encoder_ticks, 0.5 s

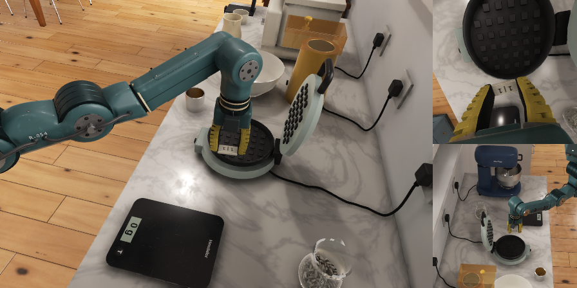R joints 47 -5 85 30 0 -111 -55, 249 -354 106, -1 1 -100, 13 -99 -1, 45. Torso joints 484. Base. Camera -256 -422 622, 70 13 -70, 25 -97 6
2581,1989,3012,2395,2047,790,1427,45,484,0,0,2048

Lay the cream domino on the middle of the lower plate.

2530,2183,2869,2300,2048,840,1553,39,484,0,0,2048
